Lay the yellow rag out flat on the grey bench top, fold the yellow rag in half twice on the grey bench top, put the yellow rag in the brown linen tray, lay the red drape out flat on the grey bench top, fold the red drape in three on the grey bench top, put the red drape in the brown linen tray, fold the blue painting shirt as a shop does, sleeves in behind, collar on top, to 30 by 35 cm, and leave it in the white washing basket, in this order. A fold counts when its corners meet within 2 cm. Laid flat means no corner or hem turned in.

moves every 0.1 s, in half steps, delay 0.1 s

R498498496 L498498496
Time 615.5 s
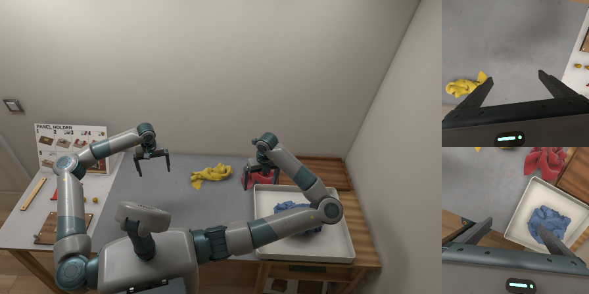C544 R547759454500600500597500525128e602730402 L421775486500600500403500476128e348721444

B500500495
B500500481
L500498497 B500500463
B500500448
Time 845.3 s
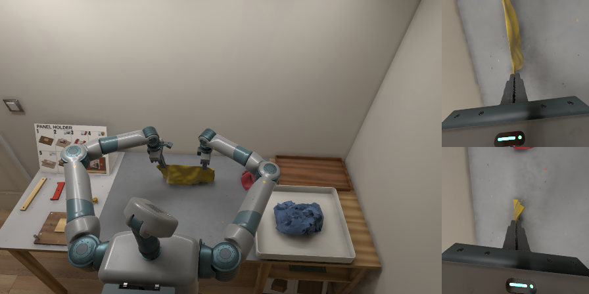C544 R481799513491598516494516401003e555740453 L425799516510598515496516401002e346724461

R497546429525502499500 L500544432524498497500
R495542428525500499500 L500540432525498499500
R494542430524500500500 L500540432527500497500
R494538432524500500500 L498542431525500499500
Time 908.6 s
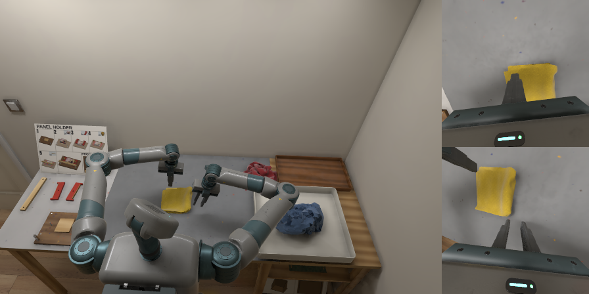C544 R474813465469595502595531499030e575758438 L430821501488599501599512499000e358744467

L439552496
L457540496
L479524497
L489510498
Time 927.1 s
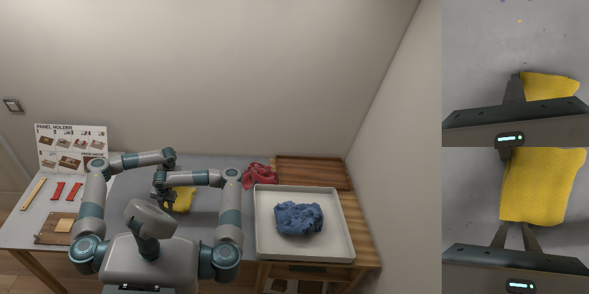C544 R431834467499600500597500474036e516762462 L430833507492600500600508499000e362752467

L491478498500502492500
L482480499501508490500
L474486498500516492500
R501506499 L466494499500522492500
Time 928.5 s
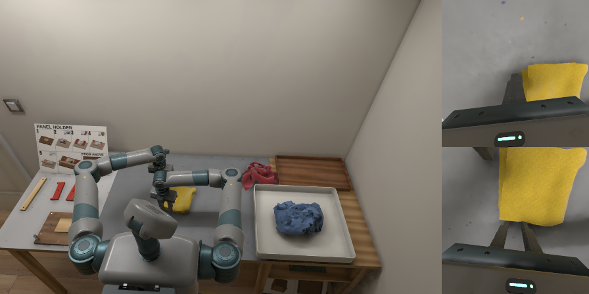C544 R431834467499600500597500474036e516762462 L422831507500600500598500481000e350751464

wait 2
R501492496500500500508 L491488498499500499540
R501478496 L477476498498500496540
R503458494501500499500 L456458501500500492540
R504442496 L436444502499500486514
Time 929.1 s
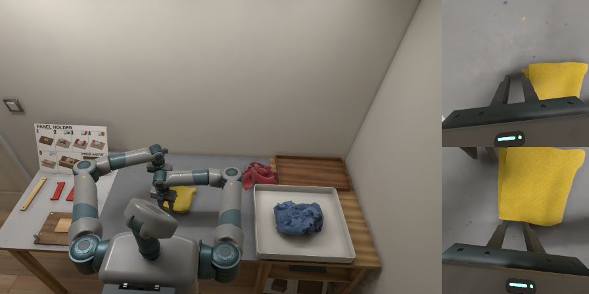C544 R432831467500600500597500474044e516760463 L419828508502600500598498481040e346750463

R509446505 L424440501499500483500
R515458519 L416444500501500482500
R526472548 L416450500499500483500
R535482575 L419456502499500483500
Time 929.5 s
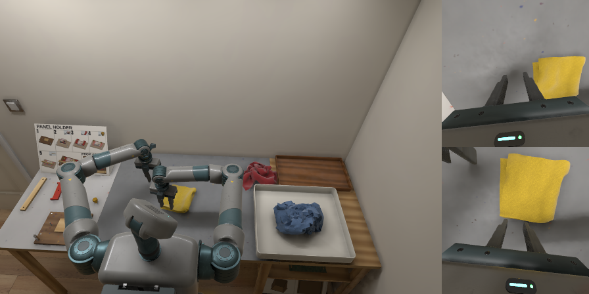C544 R433824470500600501597500474044e518755463 L406819508512599500598488481044e332748455

R537490593 L429464503499500483500
R532496602 L441472500498500485500
R525504604 L453484498498500487500
R520512602 L463492499499500489500
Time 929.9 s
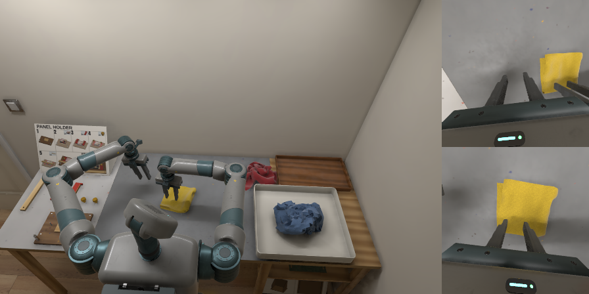C544 R438823484500600500597500474044e521754463 L397814509520598499596480482044e324747450

R518524600 L470496500500500492500
R514532594 L476496500501500493500
R511530577 L483496501
R507524555 L492498500500500497500
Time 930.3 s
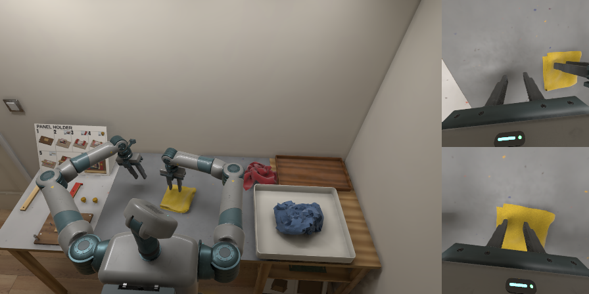C544 R441827500500600499597500474044e518755463 L391814509525597499595475482044e319748446

R504514531
hold
hold
hold
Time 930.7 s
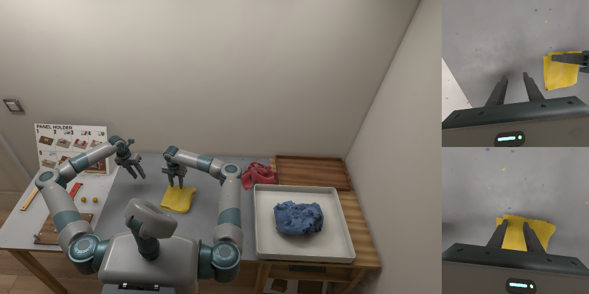C544 R441829505500600500597500474044e515756463 L391814509526597499595474482044e318748445

hold
R503500497
R506504497
R508508497
R510510498
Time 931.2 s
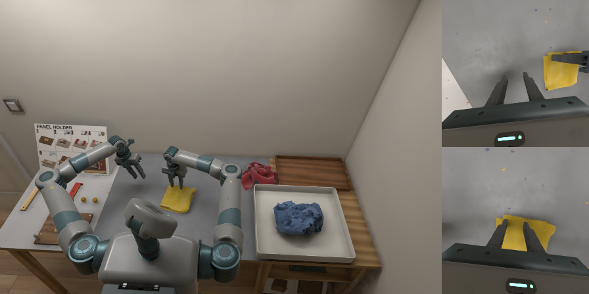C544 R442830505500600500597500474044e516756463 L390814509526597499595474482044e318749445

R510510498499500501500
R507508498
hold
hold
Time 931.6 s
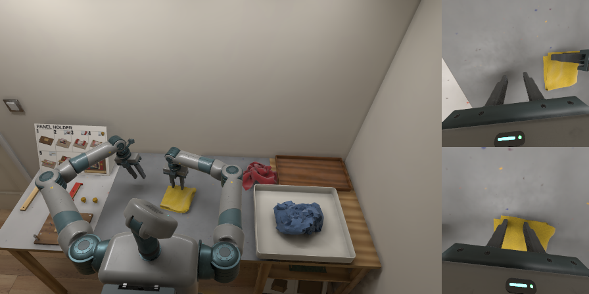C544 R443832506500600500597500474044e517757463 L391814509526597499595474482044e318749445

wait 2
R501500499
R501504499
R501506499
R503508497
R503508497
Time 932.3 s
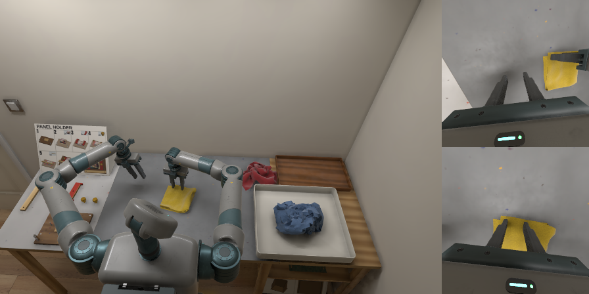C544 R443833506500600500597500474044e516758463 L391814509526597499595474482044e318748445

R503508497
L501498499
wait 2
R501508499500500500490
R501506499500500500490
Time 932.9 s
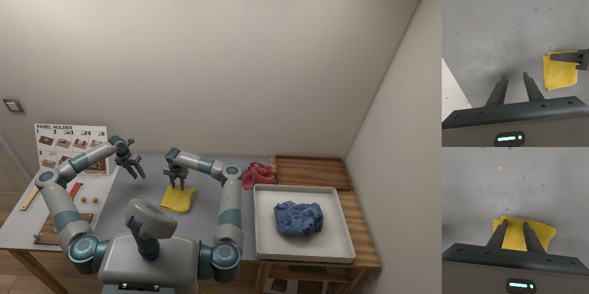C544 R443833506500600500597500474044e517758463 L390814509526597499595474482044e318749445

R503506497500500500490
R503506497500500500490
R503506497500500500490
R503506497500500500490
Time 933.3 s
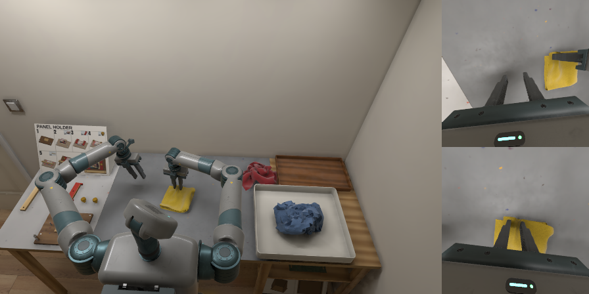C544 R443833506500600500597500475022e516758463 L390814509526597499595474482044e318749445

R503504497500500500490
R503504497500500500492
R501506499500500500494
hold
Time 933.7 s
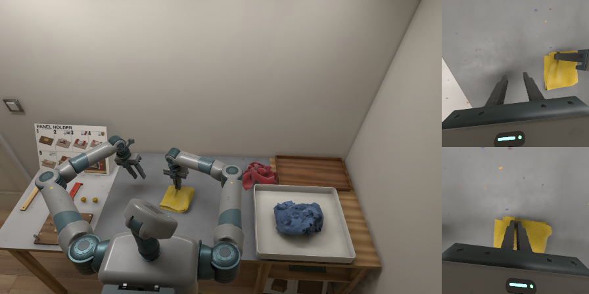C544 R443833506500600500597500475005e516758463 L391814509526597499595474482044e318749445

hold
hold
R501504499
hold
hold
R503506497
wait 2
R501504499
hold
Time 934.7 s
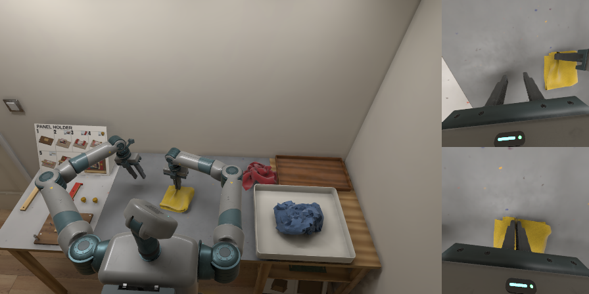C544 R443833506500600500597500475005e516758463 L390814509526597499595474482044e318749445

hold
R501506499
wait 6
R503504497
hold
hold
R501506499
hold
hold
hold
R501504499
hold
hold
R501506499
hold
hold
hold
R503504497
hold
R501506499
hold
hold
hold
R501504499
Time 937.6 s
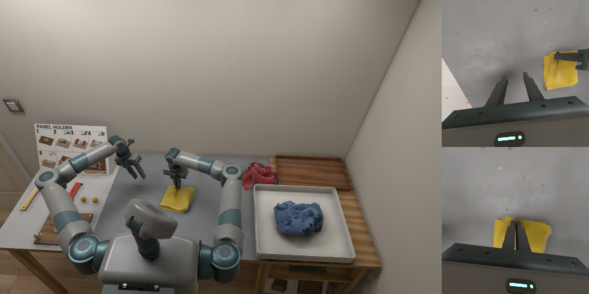C544 R443833506500600500597500475005e516758463 L390814509526597499595474482044e318749445

hold
hold
R503506497
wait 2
R503494497501500501500
R503490494504500501500
R505478488510500504495
R509466484514500505500
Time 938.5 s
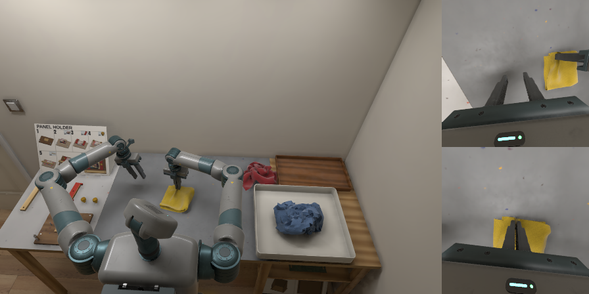C544 R443832505500600501597501475004e517758463 L390814509526597499595474482044e318749445

R515456478517500508500
R520456472517500508500
R524462468519500509500
R525468466517500510500
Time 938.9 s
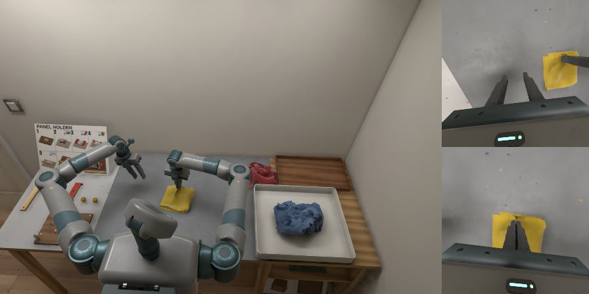C544 R445825501495599512597508475002e528754462 L390814509526597499595474482044e318748445

R527472465516500512500
R526478462516500512500
R528484460516500512500
R529492459517500510500
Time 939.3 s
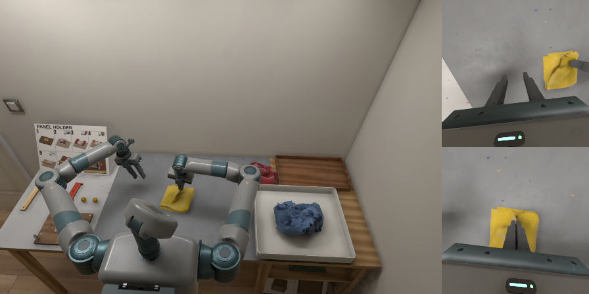C544 R450821496489597522596516476002e539754459 L390814509526597499595474482044e318749445

R531496457517500510500
R531500457519500509500
R528502458517500508500
R524504459517500508500
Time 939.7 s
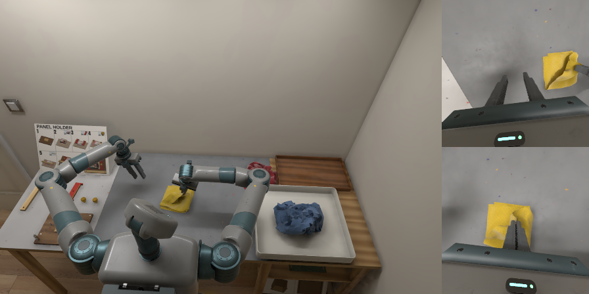C544 R454821489484593532595523478002e549756455 L390814509526597499595474482044e318749445

R518504468513500506500
R513504477509500505500
hold
R504500493
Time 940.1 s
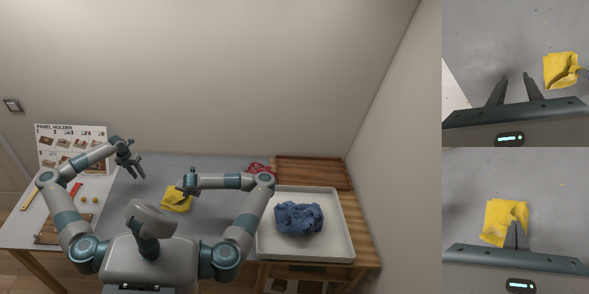C544 R457822485482591538594528480002e553758452 L391814509526597499595474482044e318749445

hold
hold
L514498496500500503497
L528502496502500504500
L552506496500502508500
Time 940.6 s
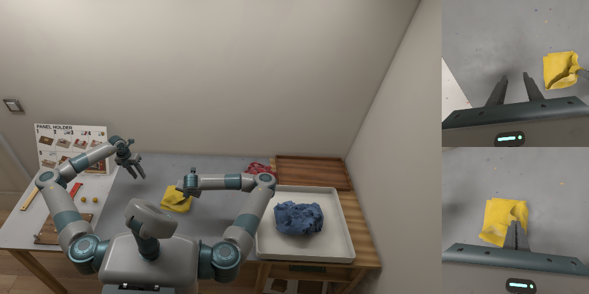C544 R457822485482591538594528480002e554758452 L391814509525597499595475482041e319748446

L569512495501502511500
L582516496502504513500
L586518497502504513500
L588518499502504513500
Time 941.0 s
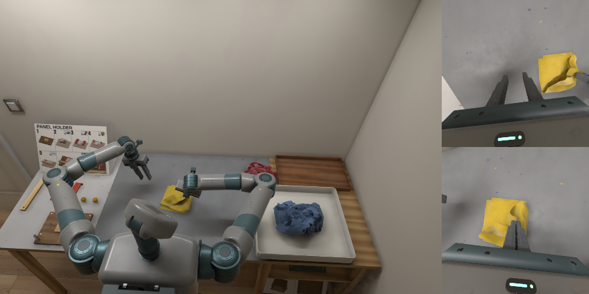C544 R457822485482591538594528480002e554758452 L402816509520598499596481480041e328749453

L588518499501502514500
L589520494501502514500
L589520491502502513500
L589520489502502513500
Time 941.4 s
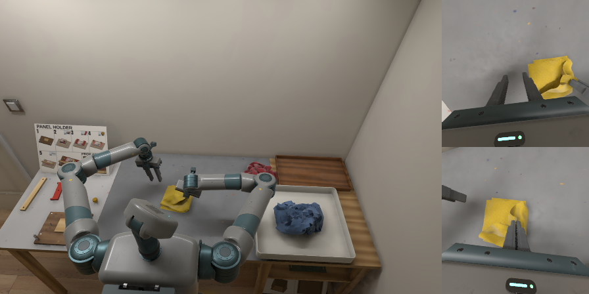C544 R457822485482591538594528480002e554758452 L416820509512599499597488479041e341749460

L589520486502502513500
L587520484502502513500
L583522483502504513500
L576532482501502511500e588508526
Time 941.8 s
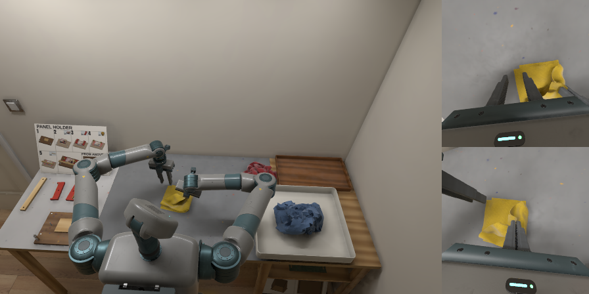C544 R457822485482591538594528480002e554758452 L429823507506600499597494478041e352750465

L566544481502502510500
L547546484
L528538487
L511524494
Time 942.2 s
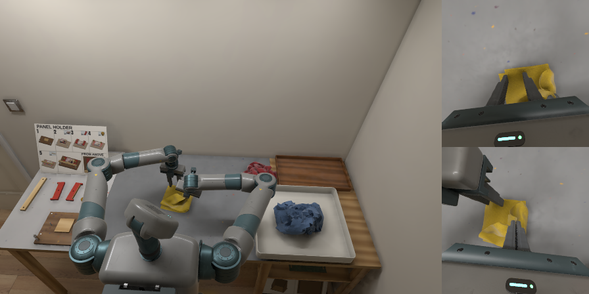C544 R457822485481591538594528480002e554758452 L440829505500600500597500476041e364752468

hold
hold
hold
L500498497
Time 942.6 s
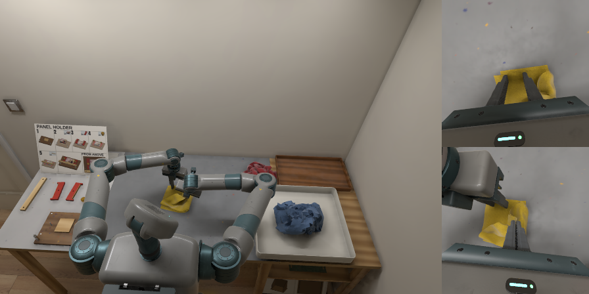C544 R457822485481591538594528480002e554758452 L441833504500600500597501476041e365753468

hold
hold
hold
L497498497
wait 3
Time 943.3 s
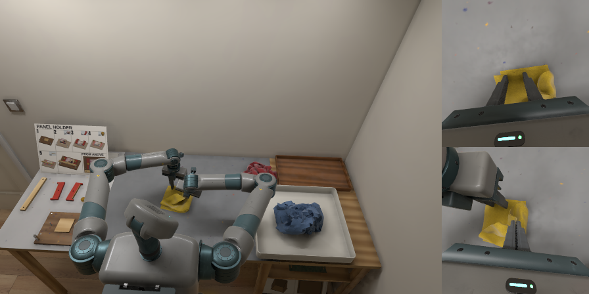C544 R457822485481591538594528480002e554758452 L441833504500600500597501476041e365753468

hold
L500500497
L500504497
L500506497
L500508497
L500508497
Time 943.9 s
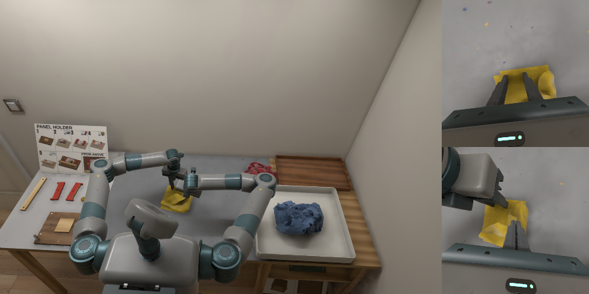C544 R457822485481591538594528480002e554758452 L441833504500600501597500476041e365754468

hold
hold
L500508497500500500490
L500506497500500500490
L499506499500500500490
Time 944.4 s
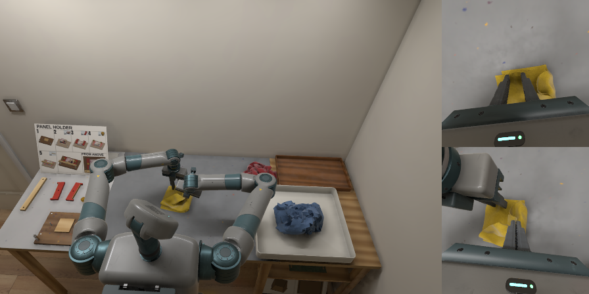C544 R457822485481591538594528480002e554758452 L441833504500600501597500476032e365754468

L499506499499500499490
L499506499499500499490
L497506497500500500490
L497506497499500501491
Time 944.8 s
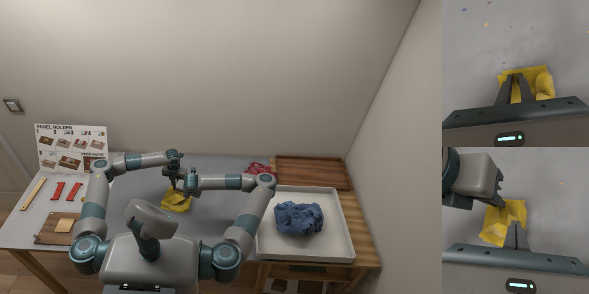C544 R457822485481591538594528480002e554758452 L441833504500600500597500476013e365754468

L497504497499500501493
L497504497499500501495
L497506497
hold
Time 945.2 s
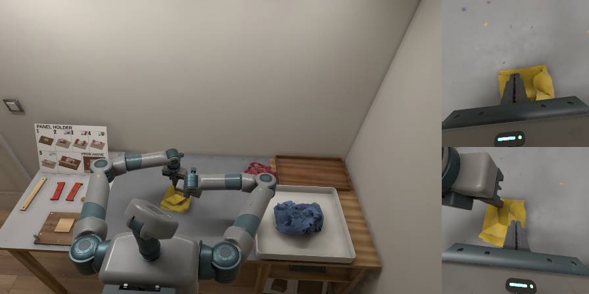C544 R457822485481591538594528480002e554758452 L441833504500600500597500476003e365754468

hold
L497504497
hold
L497506497
hold
hold
hold
L497506497500500500500
hold
hold
hold
hold
hold
hold
hold
hold
L497504497
hold
L497506497
hold
hold
hold
hold
hold
hold
hold
hold
hold
L497504497
hold
L497506497
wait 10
L497504497
hold
hold
L499498499500500500500
hold
L501496499
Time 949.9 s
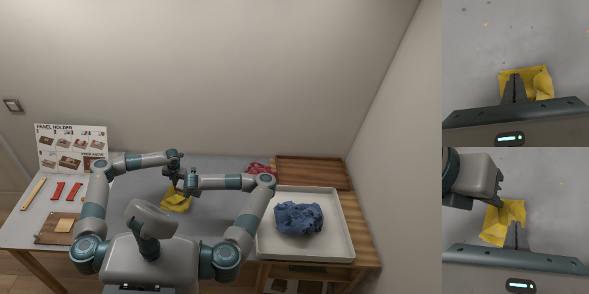C544 R457822485481591538594528480002e554758452 L441833504500600500597500476003e365754468

L504490501
L510482501499502501500
L516478501
L520478499
L525482499500504500500
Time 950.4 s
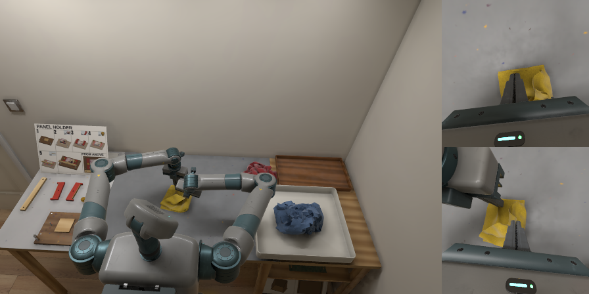C544 R457822485481591538594528480002e554758452 L443831504500600500597500475003e367752469

L528486499
L528488499500504500500
L527490500500504500500
L527494500
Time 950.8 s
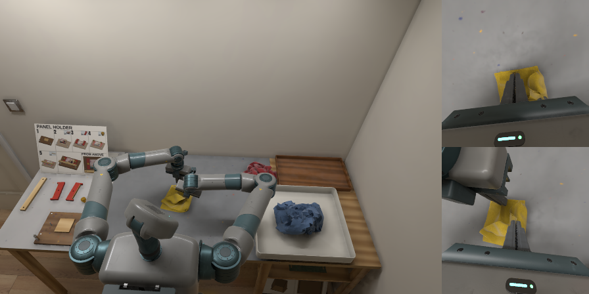C544 R457822485481591538594528480002e554758452 L448829504500600499596500473003e371751469

L523500499501504499500
L511508497
L498514496
L486518495
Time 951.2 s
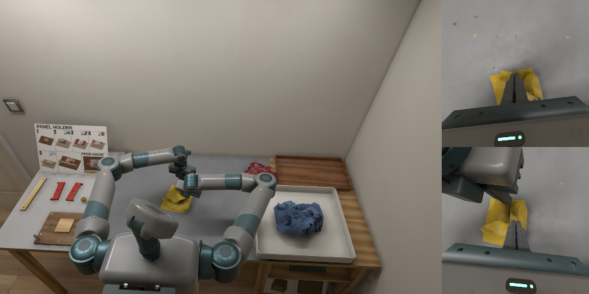C544 R457822485481591538594528480002e554758452 L451829504500600500596500472003e373752469

L479520497
L481520497
L486516498
hold
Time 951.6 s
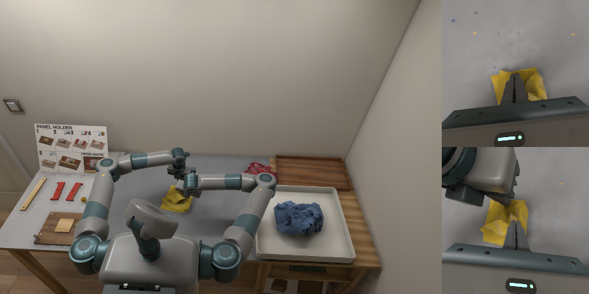C544 R457822485481591538594528480002e554758452 L448832504500600500596500471003e371754469

L496500499
hold
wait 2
L499500499
L499502499
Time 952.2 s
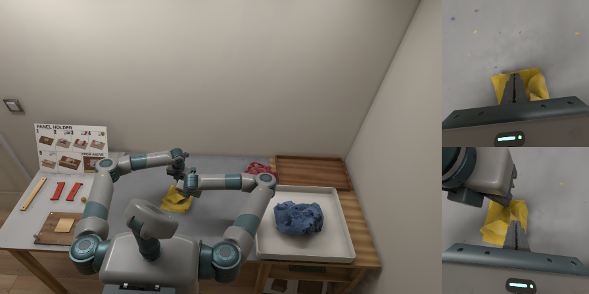C544 R457822485481591538594528480002e554758452 L447833504500600500596500471003e371754469

L499504499
L499506499
hold
hold
L499504499501500501513
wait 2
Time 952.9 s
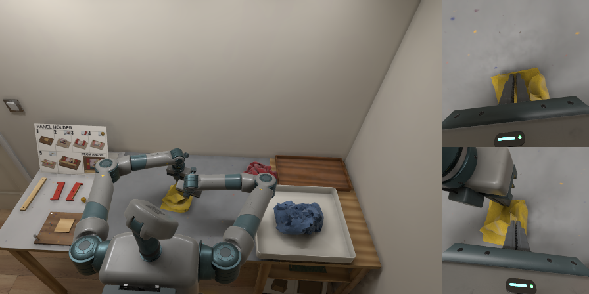C544 R457822485481591538594528480002e554758452 L447833504500600500596500471016e371754469

hold
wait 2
L500504497499500501514
hold
hold
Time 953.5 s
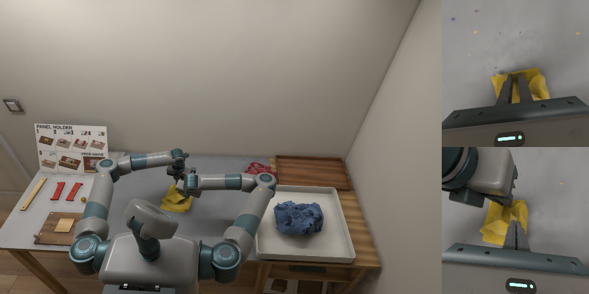C544 R457822485481591538594528480002e554758452 L447833504500600500596500471029e371754469

hold
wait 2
L498504496500500500515
hold
hold
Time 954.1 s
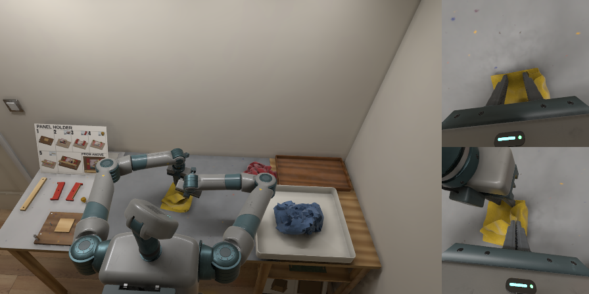C544 R457822485481591538594528480002e554758452 L447833504499600500596501471043e371754469

hold
R496496496
R490492496503500500500
R483490492504500498500
R476488491
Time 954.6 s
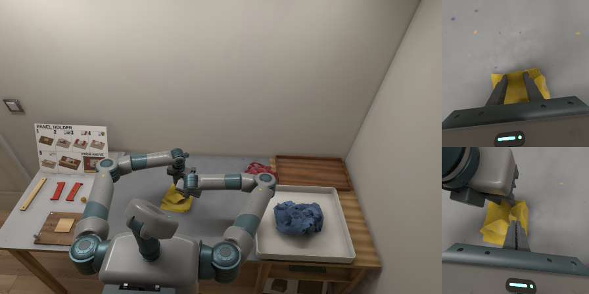C544 R456822485482590538594528480002e552758453 L447833504499600500596501471043e371754469

R468488490504500496500
R467490492504500496500
R466494490505502494500
R468498490505502494500
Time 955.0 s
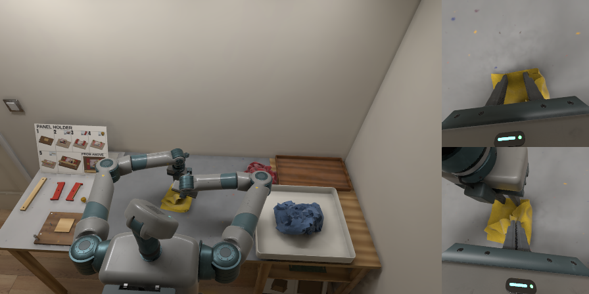C544 R451820483483590540594526480002e546757456 L447833504499600500596501471043e371754469

R468502490505502494500 L500506497
R470504492504502493500
R469506493504502493500
R470508494504502490500
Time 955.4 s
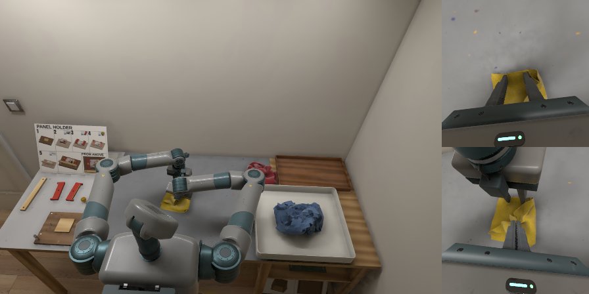C544 R447821482487589543595524480002e540758458 L447833504499600500596501471043e371754469

R474508496
R480504495503500494500
hold
R496500496
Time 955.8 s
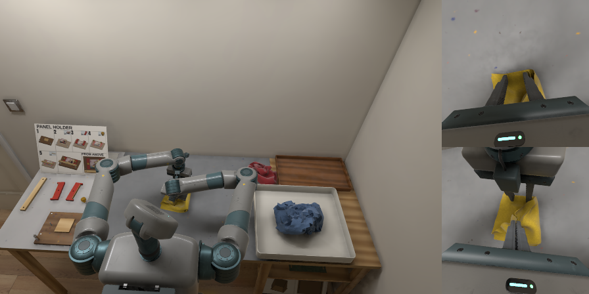C544 R443822482491589544596520479002e532758460 L447833504500600500596500471043e371754469

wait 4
R499500499
hold
hold
R500498500 L497494497500500497500
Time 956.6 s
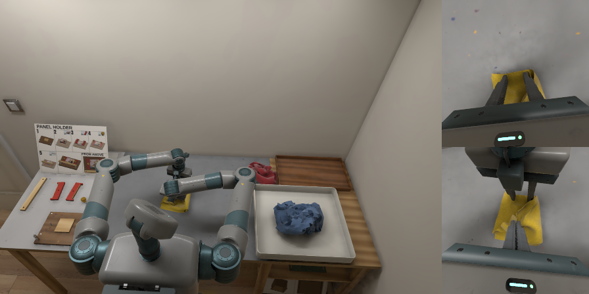C544 R442822481492589544596519480002e531758461 L447833504500600500596500471043e371754469

R499498501500502500500 L494480497500500494500
R499496504497502500500 L487460499500500492500
R497496506494502500500 L477442501499500489500
R499496510493500499500 L462442503499498486500
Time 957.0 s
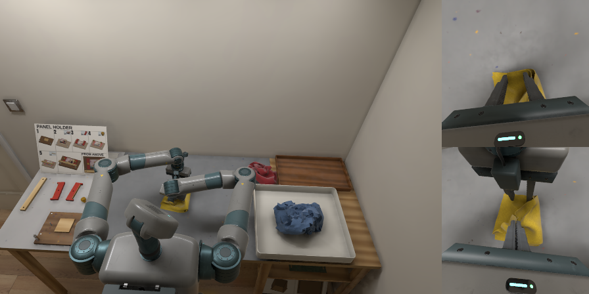C544 R442822482492590544596519479002e531758461 L446830505503600500596497471044e367752468

R499498516491500498500 L446452505499498486500
R498500520489500498500 L437464510499496486500
R498502520487500496500 L431472510499494489500
R498502520487500496500 L431478510498494490500
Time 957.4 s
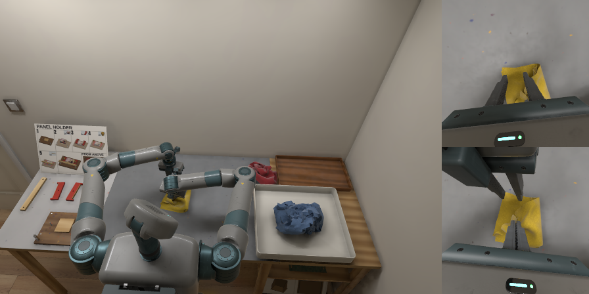C544 R442822484493592540596517478002e531757461 L439823506509600500596491473044e358751466

R498502523487500496500 L430480509497492492500
R498502526487500496500 L427482509498494493500
R497502527487500496500 L425484508498494493500
R499504528484500497500 L427486504500496492500
